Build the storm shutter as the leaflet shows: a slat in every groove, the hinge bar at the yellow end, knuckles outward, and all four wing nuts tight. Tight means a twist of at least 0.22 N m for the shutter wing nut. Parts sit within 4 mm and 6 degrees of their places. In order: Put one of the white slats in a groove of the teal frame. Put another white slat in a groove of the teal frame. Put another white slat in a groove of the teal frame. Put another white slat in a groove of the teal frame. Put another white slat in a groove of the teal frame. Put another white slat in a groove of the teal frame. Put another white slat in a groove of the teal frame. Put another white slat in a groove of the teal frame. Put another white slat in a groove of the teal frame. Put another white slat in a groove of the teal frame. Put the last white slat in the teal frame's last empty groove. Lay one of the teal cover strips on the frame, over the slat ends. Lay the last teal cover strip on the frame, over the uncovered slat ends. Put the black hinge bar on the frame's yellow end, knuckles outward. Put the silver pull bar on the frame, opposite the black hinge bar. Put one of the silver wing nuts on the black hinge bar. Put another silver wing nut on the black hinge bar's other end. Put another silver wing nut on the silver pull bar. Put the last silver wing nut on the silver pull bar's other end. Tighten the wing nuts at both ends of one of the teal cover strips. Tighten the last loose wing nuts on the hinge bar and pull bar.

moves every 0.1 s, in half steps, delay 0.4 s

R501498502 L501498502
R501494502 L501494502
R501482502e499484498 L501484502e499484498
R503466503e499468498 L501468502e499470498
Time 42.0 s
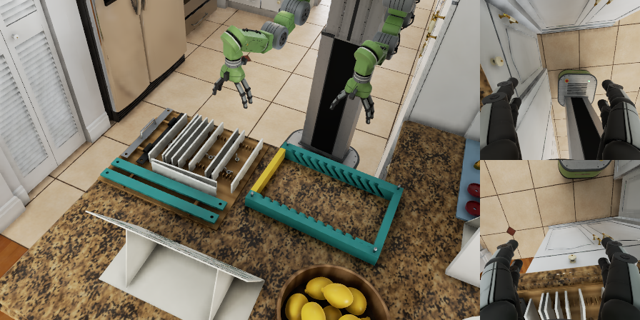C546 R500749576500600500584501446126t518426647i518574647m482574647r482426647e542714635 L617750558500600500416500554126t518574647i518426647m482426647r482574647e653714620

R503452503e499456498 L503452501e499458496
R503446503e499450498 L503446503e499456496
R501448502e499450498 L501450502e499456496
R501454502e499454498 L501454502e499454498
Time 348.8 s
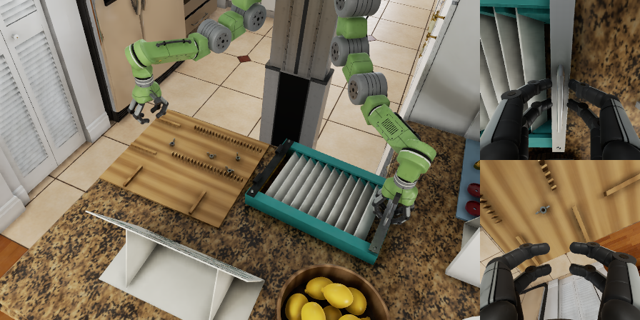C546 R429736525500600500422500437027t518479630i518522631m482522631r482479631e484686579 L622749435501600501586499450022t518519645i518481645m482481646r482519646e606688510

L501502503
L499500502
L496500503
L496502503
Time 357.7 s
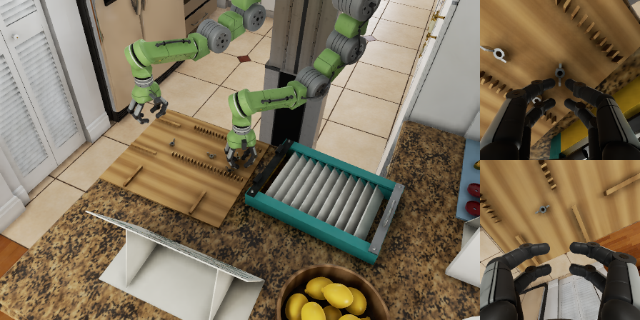C546 R429736525500600500422500437027t518479630i518522631m482522631r482479631e484686579 L509757493500600500598499522014t518515647i518485647m482485647r482515647e570706540

L502500501t500495500i500506500m500505500r500495500
Lt500495500i500506500m500505500r500494500
Lt500495500i500506500m500505500r500495500
Lt500500499i500501500m500505500r500495500
L504494502t500495497i500509495m500507496r500494496
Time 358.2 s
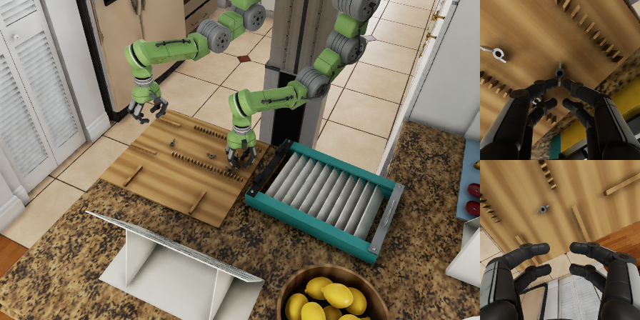C546 R429736525500600500422500437027t518479630i518522631m482522631r482479631e484686579 L509757493500600500598500522005t518510647i518489647m482489647r482511647e570706540

L504484502t500489494i500516491m500513492r500487492
L503470499t500485493i500520489m500518489r500482489
L502460501m500517491
L502462501r500483491
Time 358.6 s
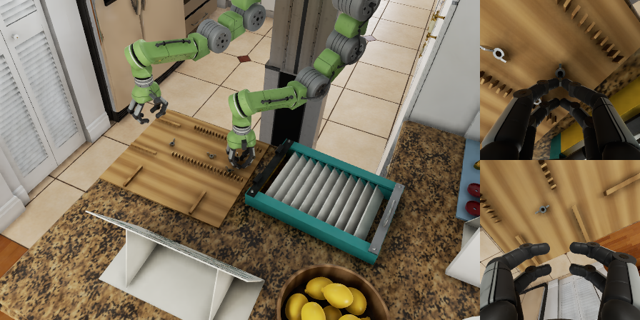C546 R429736525500600500422500437027t518479630i518522631m482522631r482479631e484686579 L509757493500600500598500522001t518509647i518492648m482493647r482507647e570706540

L501470503
L502480501500500500500t500487494
L502490501
hold
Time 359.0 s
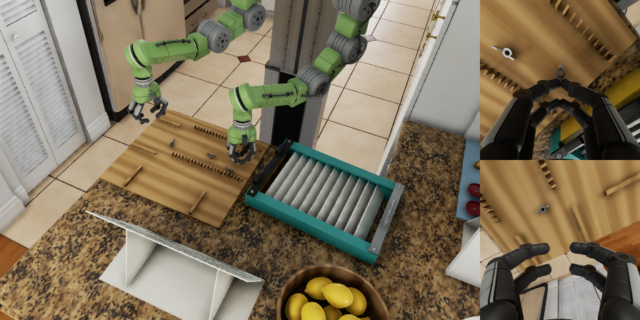C546 R429736525500600500422500437027t518479630i518522631m482522631r482479631e484686579 L509751493500600500598500522000t518507646i518493646m482495645r482506645e569705539

hold
hold
L503486499
L503472499
